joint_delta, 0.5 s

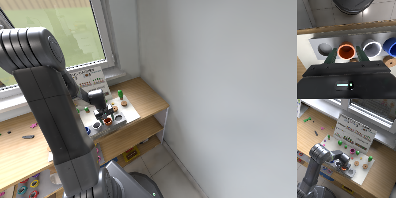R joints 32 39 103 0 38 -10, 377 -275 60, 0 0 -100, 37 93 0, 62. Torso joints 405. Base. Camera -120 -68 702, 43 -59 -69, -81 -59 0

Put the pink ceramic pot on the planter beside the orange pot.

R500470493500537500499
